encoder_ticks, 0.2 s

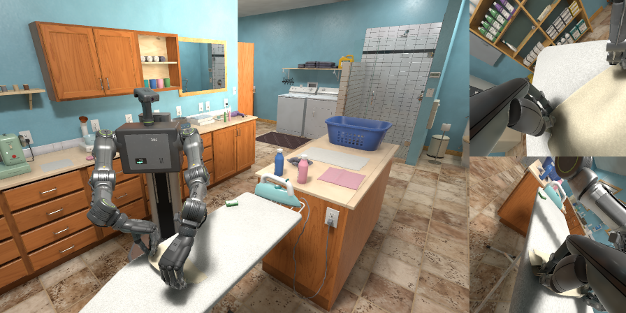R joints 80 -4 26 56 -85 -94, 780 145 911, 21 20 -96, -42 90 10, 0, tips 18 45 149, 26 59 149, 5 59 150, -15 58 145, -33 60 130. L joints 74 22 27 38 -68 -50, 939 278 912, 12 14 -98, -73 68 1, 0, tips 20 -51 147, 25 -71 148, 4 -59 150, -15 -60 145, -32 -62 130. Torso joints 636. Camera 1574 434 1611, -93 6 -36, 7 100 -1
2961,1999,2338,2680,1082,978,0,18,45,149,26,59,149,5,59,150,-15,58,145,-33,60,130,2892,2298,2350,2484,1269,1484,0,20,-51,147,25,-71,148,4,-59,150,-15,-60,145,-32,-62,130,636

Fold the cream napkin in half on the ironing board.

2974,2003,2371,2686,1058,1046,0,20,65,142,24,49,145,5,53,148,-15,58,145,-33,61,130,2882,2314,2427,2487,1211,1517,0,18,-54,146,25,-69,148,5,-55,148,-15,-60,145,-32,-62,130,637
